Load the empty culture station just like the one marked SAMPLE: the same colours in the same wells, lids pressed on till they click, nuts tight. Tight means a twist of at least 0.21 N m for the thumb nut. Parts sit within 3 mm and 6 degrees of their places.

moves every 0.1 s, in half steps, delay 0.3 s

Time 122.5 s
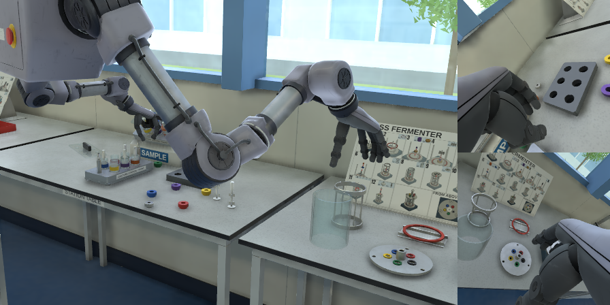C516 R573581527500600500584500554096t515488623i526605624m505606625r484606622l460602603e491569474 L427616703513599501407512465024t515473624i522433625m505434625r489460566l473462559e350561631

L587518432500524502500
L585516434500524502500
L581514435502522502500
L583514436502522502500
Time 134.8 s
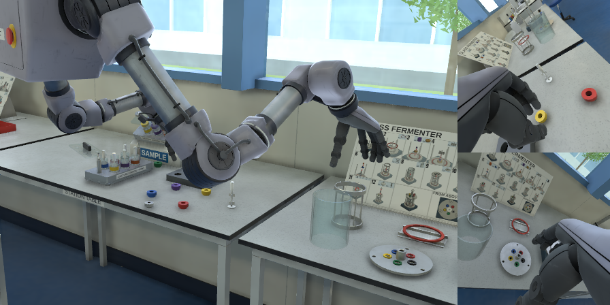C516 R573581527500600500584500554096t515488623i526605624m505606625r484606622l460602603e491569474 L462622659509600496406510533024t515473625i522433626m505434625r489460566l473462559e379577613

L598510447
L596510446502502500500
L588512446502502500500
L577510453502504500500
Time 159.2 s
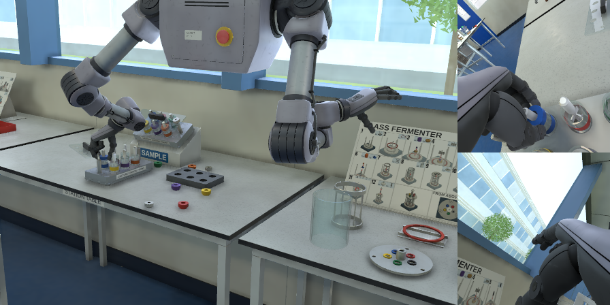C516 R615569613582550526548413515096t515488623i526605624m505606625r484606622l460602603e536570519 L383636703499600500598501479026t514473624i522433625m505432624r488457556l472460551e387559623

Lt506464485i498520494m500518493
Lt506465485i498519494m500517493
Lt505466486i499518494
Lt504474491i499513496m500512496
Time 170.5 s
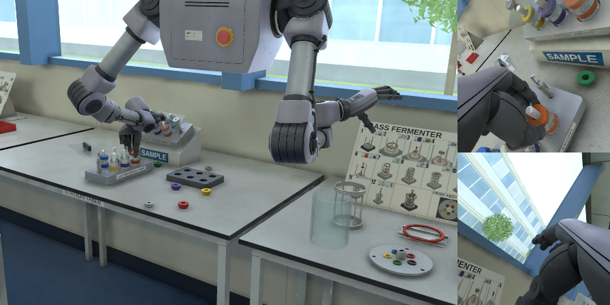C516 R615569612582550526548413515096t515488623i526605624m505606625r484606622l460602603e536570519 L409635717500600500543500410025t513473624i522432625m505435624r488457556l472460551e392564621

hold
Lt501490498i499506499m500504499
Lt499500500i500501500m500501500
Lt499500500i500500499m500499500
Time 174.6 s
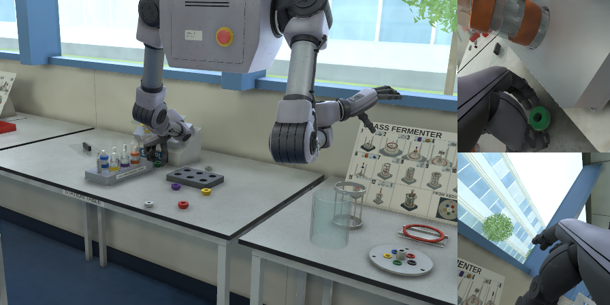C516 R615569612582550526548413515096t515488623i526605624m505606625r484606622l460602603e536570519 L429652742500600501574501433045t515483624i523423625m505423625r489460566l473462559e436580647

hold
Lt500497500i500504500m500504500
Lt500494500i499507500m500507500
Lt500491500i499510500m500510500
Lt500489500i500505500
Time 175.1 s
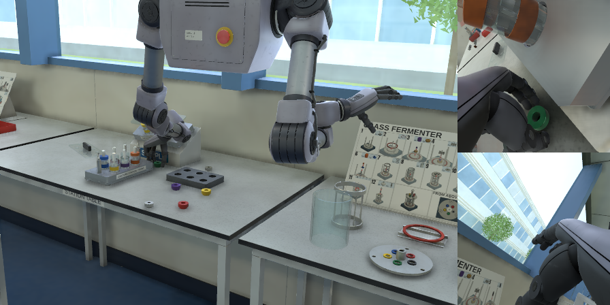C516 R615569612582550526548413515096t515488623i526605624m505606625r484606622l460602603e536570519 L429652742500600501574501433045t515483624i523423625m505423625r489460566l473462559e436579647

Li499505500m500506500
Lt501494499i500505499m500504499
Lt502477493i499515496m500512495r500500498l500500498
Lt504462483i498522492m500520490r500500497
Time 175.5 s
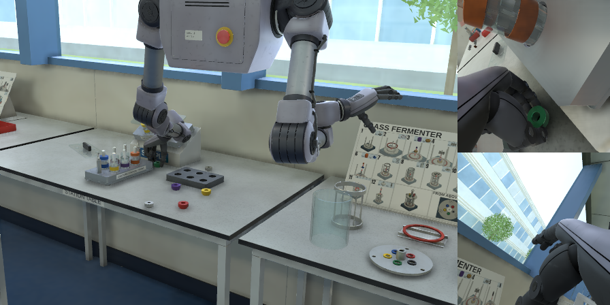C516 R615569612582550526548413515096t515488623i526605624m505606625r484606622l460602603e536570519 L429652742500600501574501433030t515476625i522431626m505432626r489460566l473462559e436579647

L500494500t505460482i498522492r500500497l500500497
L502484500t505460482i498524492m500521491r500500497
L500466500t505467487i498521494m500518493r500500497l500500498
L496448500500502500500t504473491i499517495m500515495r500500497l500500498
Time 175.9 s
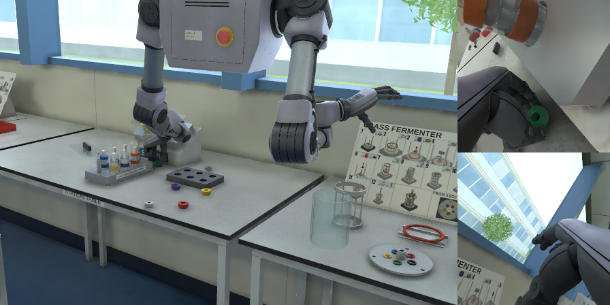C516 R615569612582550526548413515096t515488623i526605624m505606625r484606622l460602603e536570519 L429652742500600501574501433026t514474624i522432625m505434625r489460563l473462557e436579647

L492428499498504500500t504477492i499515495m500513495r500499497l500500498
L486414495498506500500t503478493i499514496m500512495r500499497l500499498
L477406490500510500500t503478493i499513496l500499498
L465410484500516500500t503477493i499514496m500511496r500499498l500499498
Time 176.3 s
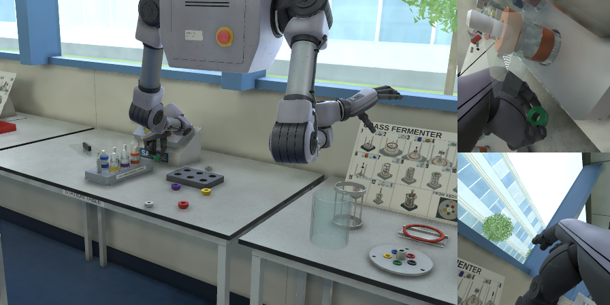C516 R615569612582550526548413515096t515488623i526605624m505606625r484606622l460602603e536570519 L428644741500600501574501433026t514474624i522433626m505434626r489460560l473462555e433580645

L452426475498522500500t503475492m500512496l500499498
L438448466498530500500t504471490i499516495m500513495r500499499
L429474461498536500500t504470490i499517495m500514494r500499499l500499499
L427494461498536498500
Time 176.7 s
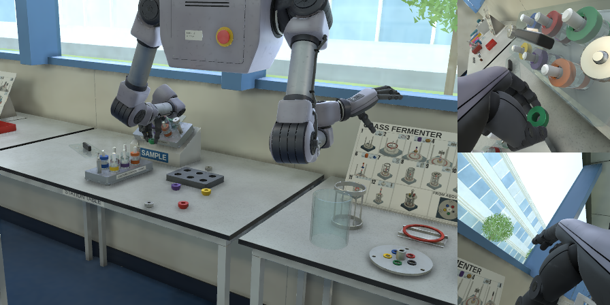C516 R615569612582550527548413515096t515488623i526605624m505606625r484606622l460602603e536570519 L423625739500600501567501426027t515475624i522433626m505434625r488458557l473461552e420577641

L430506465500534498500
L436510468500530498500
L450512472498524498500
L463514479498518500500t504472491i499516495
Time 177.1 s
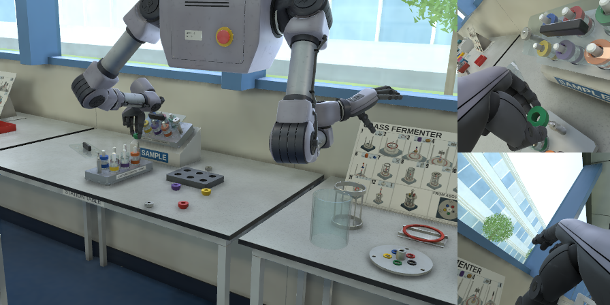C516 R615569612582550527548413515096t515488623i526605624m505606625r484606622l460602603e536570519 L408620731500600500547500412026t515475624i522433626m505434625r488457556l472460551e392562634

L479512487500512500500t503475492i499515495m500512495
L490506493t503480495i499512497m500509497
hold
Lt503479494
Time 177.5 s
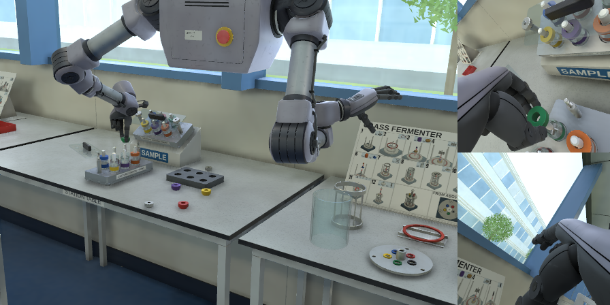C516 R615569612582550527548413515096t515488623i526605624m505606625r484606622l460602603e536570519 L398623726500600500532500405026t515475624i522433626m505435625r488457556l472460551e376543632

Lt502479494
L500502502
L500504504
L500506504
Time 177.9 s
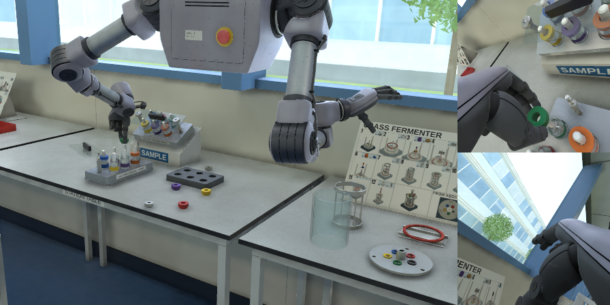C516 R615569612582550526548413515096t515488623i526605624m505606625r484606622l460602603e536570519 L398623725500600500531500405027t516475624i522433626m505434626r488457556l472460551e375541632

L500508504
L500516502
L500526500
L500532500
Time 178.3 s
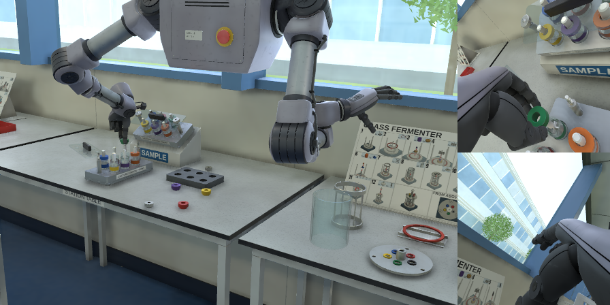C516 R615569612582550526548413515096t515488623i526605624m505606625r484606622l460602603e536570519 L398624726500600500531500405027t515475624i522433626m505434626r488457556l472460551e376543632

L500536500
L500534502
L502526502
L500518500
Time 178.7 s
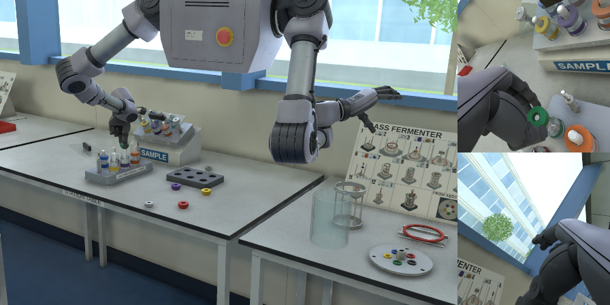C516 R615569612583550526548413515096t515488623i526605624m505606625r484606622l460602603e536570519 L398630726500600500531500405027t515475624i522433626m505434626r488457556l472460551e380550630

L500516498
L500514498
L500516498t502475492i499515495m500512495
L500516496t503470490i499516495m500513495
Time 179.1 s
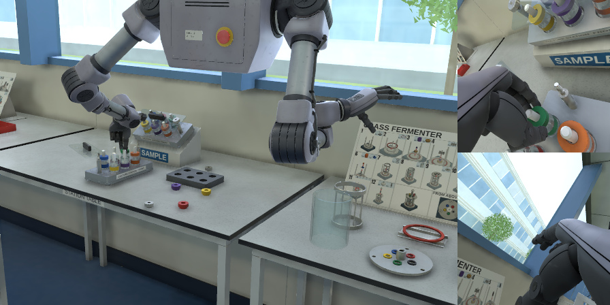C516 R615569612582550526548413515096t515488623i526605624m505606625r484606622l460602603e536570520 L398635726500600500531500405027t515475624i522433626m505434626r488457556l472460551e385556628

L500516496t504465487i499518494m500515494
Lt505461485i499518494m500516494
L500510494t505462485i498519494m500517493
L500506494
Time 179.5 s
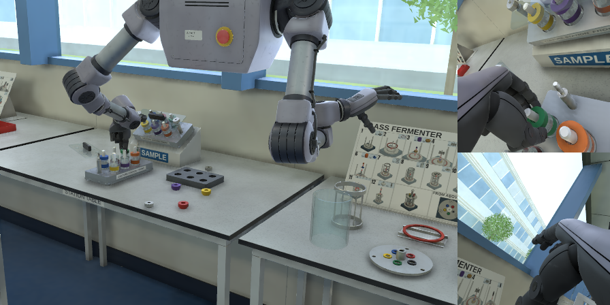C516 R615569612582550526548413515096t515488623i526605624m505606625r484606622l460602603e536570519 L398636726500600500531500405026t514476624i522435625m505436625r488457556l472460551e387558628

L500500496t505464486i499518494m500516493
L500498496t504468488i499516494m500515494
L500498498t504471490i499515495m500513494
Lt503478494i499511497m500510496l500499499
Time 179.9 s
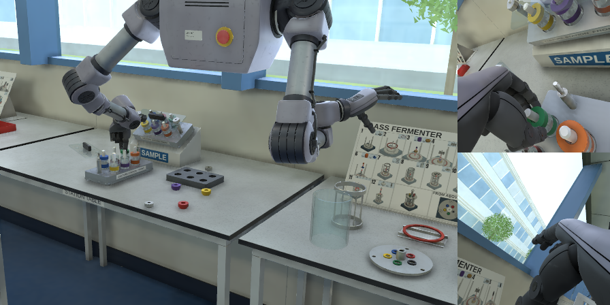C516 R615569612582550526548413515096t515488623i526605624m505606625r484606622l460602603e536570519 L398635726500600500531500405026t514476624i522435625m505435625r488457556l472460551e386558628

Lt502483496i499509498m500508497
hold
Lt501491499i500505499m500504499
Lt500499500i500500499m500501500l500501501
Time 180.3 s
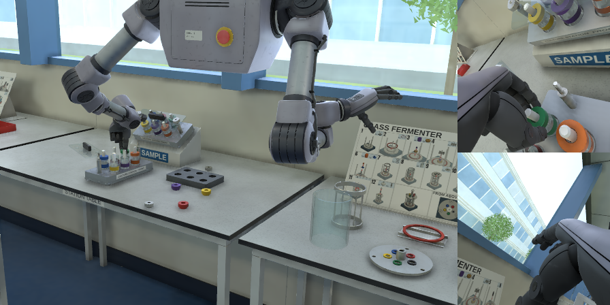C516 R615569612582550526548413515096t515488623i526605624m505606625r484606622l460602603e536570519 L398635726500600500531500405027t514476624i522434626m505435625r488457556l472460550e386557628

Lt500499500i500499500m500499500
Lt500500499
Li500499500m500499499
Lt500500499i500499500m500499500
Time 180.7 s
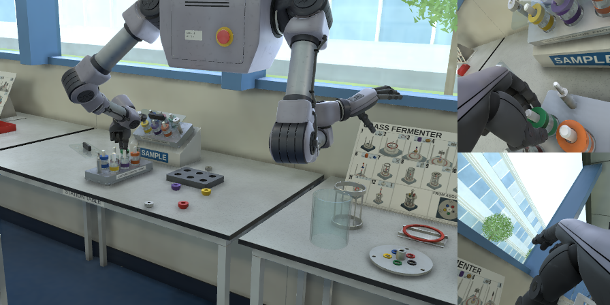C516 R615569612582550526548413515096t515488623i526605624m505606625r484606622l460602603e536570519 L398635726500600500531500405029t514478625i522433625m505434626r488457556l472460550e386557628

Lt500504500i500495500m500495500r500500501
Lt501506500i501491500m500491500r500502505l500501504
Lt501506500m500491500r500503506
Lt501503500r500502507l500501505
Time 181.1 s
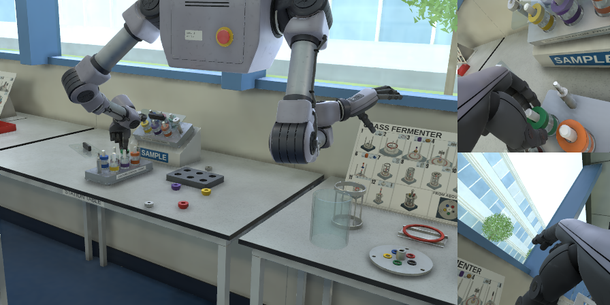C516 R615569612582550526548413515096t515488623i526605624m505606625r484606622l460602603e536570519 L398635726500600500531500405032t514479624i522431626m505432625r488457556l472460551e386557628

Lt501500500i500499500m500498500r500500505l500501504
Lt500499500r500500504l500501504
L502492500
L502476498
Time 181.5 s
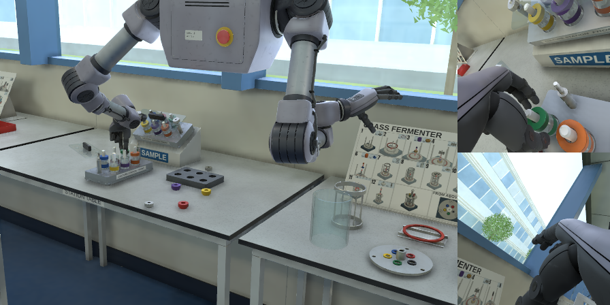C516 R615569612582550526548413515096t515488623i526605624m505606625r484606622l460602603e536570519 L398635726500600500531500405047t515484624i523423626m505423625r489460563l473461556e386557628

L507454490500506500500
L512436475500512500500
L527440456500522500500
L545458435500532500500
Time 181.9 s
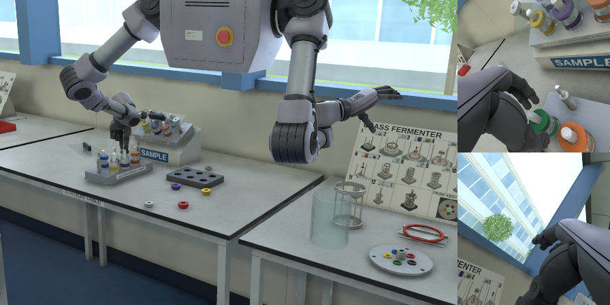C516 R615569612583550526548413515096t515488623i526605624m505606625r484606622l460602603e536570519 L398632726500600500530500405046t515483624i523423626m505423625r489460566l473462559e384555628

L560486418498538498500
L564508414496540498500
L564520414498540498500
L562524412498540498500
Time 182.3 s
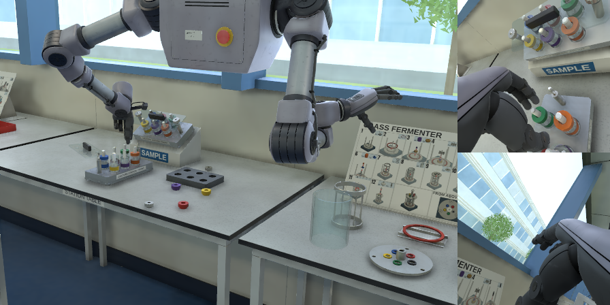C516 R615569612582550527548413515096t515488623i526605624m505606625r484606622l460602603e536570519 L405621715499600501513501401046t515483624i523423626m505423625r489460566l473462559e370531633

L558526414498540498500
L556524418500542500500
L558526418500540500500
L560526412498540500500
